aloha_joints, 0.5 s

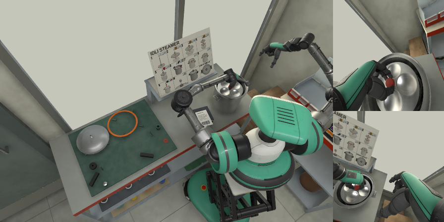R joints 119 65 -74 100 100 -83 33, 500 -226 385, -6 25 -97, 98 21 0, 60, tips 16 -4 125, 15 98 126, 6 43 74, -10 40 66, -22 39 60. L joints 112 25 -98 101 80 -55 39, 506 -71 179, 0 -1 -100, -73 68 -1, 20, tips 15 -30 124, 24 -64 125, 5 -66 125, -10 -43 56, -22 -42 51. Torso joints 231. Base. Camera -258 520 1252, 53 -11 -84, -21 -98 0
[1.954, 0.442, -1.708, 1.755, 1.391, -0.957, 0.683, 0.21, 0.015, -0.030, 0.124, 0.024, -0.064, 0.125, 0.005, -0.066, 0.125, -0.010, -0.043, 0.056, -0.022, -0.042, 0.051, 2.068, 1.128, -1.285, 1.752, 1.748, -1.453, 0.577, 0.63, 0.016, -0.004, 0.125, 0.015, 0.098, 0.126, 0.006, 0.043, 0.074, -0.010, 0.040, 0.066, -0.022, 0.039, 0.060, 0.231, 0.000, 0.000, 0.000]

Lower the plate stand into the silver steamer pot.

[1.932, 0.441, -1.720, 1.760, 1.359, -0.941, 0.698, 0.06, 0.016, -0.058, 0.113, 0.022, -0.051, 0.120, 0.005, -0.050, 0.118, -0.010, -0.042, 0.056, -0.021, -0.041, 0.051, 2.067, 1.128, -1.285, 1.751, 1.748, -1.452, 0.576, 0.62, 0.015, -0.004, 0.125, 0.015, 0.098, 0.126, 0.006, 0.043, 0.074, -0.010, 0.040, 0.066, -0.021, 0.039, 0.060, 0.231, 0.000, 0.000, 0.000]
